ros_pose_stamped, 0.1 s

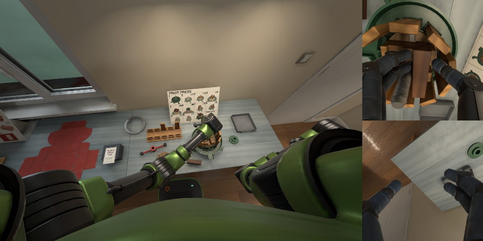R 245 -674 312, 15 -8 -98, 47 88 0, 65, tips 0 -42 145, 12 41 147, -12 40 147. L 460 -209 173, 0 -2 -100, 100 2 0, 30, tips 0 23 145, 12 -25 147, -12 -25 147. Base. Head -6 59. Camera 100 -10 950, 51 -5 -86, -10 -99 0
right_pose: {position: {x: 0.2447, y: -0.6743, z: 0.3124}, orientation: {x: 0.240, y: 0.967, z: -0.022, w: 0.085}}
right_gripper: {position: 0.0650}
right_thumb: {thumb_x: 0.0000, thumb_y: -0.0417, thumb_z: 0.1455}
right_index: {index_x: 0.0115, index_y: 0.0405, index_z: 0.1466}
right_middle: {middle_x: -0.0115, middle_y: 0.0405, middle_z: 0.1465}
left_pose: {position: {x: 0.4595, y: -0.2089, z: 0.1730}, orientation: {x: 0.700, y: 0.714, z: -0.007, w: 0.005}}
left_gripper: {position: 0.0304}
left_thumb: {thumb_x: 0.0000, thumb_y: 0.0226, thumb_z: 0.1454}
left_index: {index_x: 0.0115, index_y: -0.0250, index_z: 0.1467}
left_middle: {middle_x: -0.0115, middle_y: -0.0249, middle_z: 0.1470}
base: {forward: 0.0000, left: 0.0000, turn_left: 0.000}
head: {pan: -0.101, tilt: 1.029}

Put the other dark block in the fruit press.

right_pose: {position: {x: 0.2447, y: -0.6742, z: 0.3125}, orientation: {x: 0.240, y: 0.967, z: -0.022, w: 0.085}}
right_gripper: {position: 0.0653}
right_thumb: {thumb_x: 0.0000, thumb_y: -0.0419, thumb_z: 0.1461}
right_index: {index_x: 0.0115, index_y: 0.0409, index_z: 0.1466}
right_middle: {middle_x: -0.0115, middle_y: 0.0405, middle_z: 0.1470}
left_pose: {position: {x: 0.4573, y: -0.2076, z: 0.2016}, orientation: {x: 0.702, y: 0.712, z: -0.007, w: 0.005}}
left_gripper: {position: 0.0330}
left_thumb: {thumb_x: 0.0000, thumb_y: 0.0253, thumb_z: 0.1454}
left_index: {index_x: 0.0115, index_y: -0.0248, index_z: 0.1461}
left_middle: {middle_x: -0.0115, middle_y: -0.0256, middle_z: 0.1470}
base: {forward: 0.0000, left: 0.0001, turn_left: 0.000}
